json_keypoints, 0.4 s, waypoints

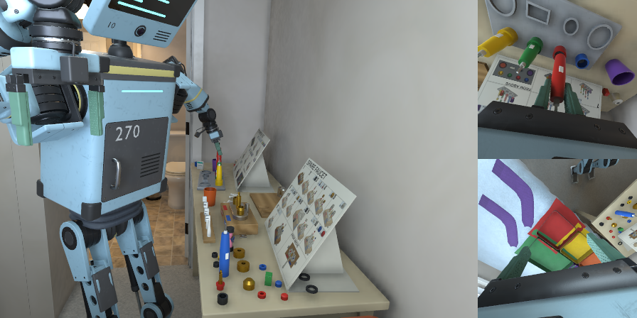R 337 -428 1232, 0 0 -100, 0 100 0, 110. L -60 746 954, 27 21 -94, -60 80 1, 25. Base. Camera 809 -761 1317, -44 87 -22, 89 45 4
{"right": {"points": [336.8, -428.3, 1351.9, 336.8, -493.1, 1231.8, 336.8, -363.1, 1232.0]}, "left": {"points": [-92.7, 721.6, 1066.5, -73.7, 764.5, 953.8, -46.8, 728.4, 953.6]}, "base": [0.0, 0.0, 0.000]}

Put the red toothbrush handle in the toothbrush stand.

{"right": {"points": [336.5, -428.6, 1352.0, 336.6, -493.4, 1231.9, 336.6, -363.4, 1232.1]}, "left": {"points": [-89.5, 719.4, 1058.9, -63.3, 752.5, 946.2, -51.2, 736.6, 946.1]}, "base": [0.0, 0.1, 0.000]}
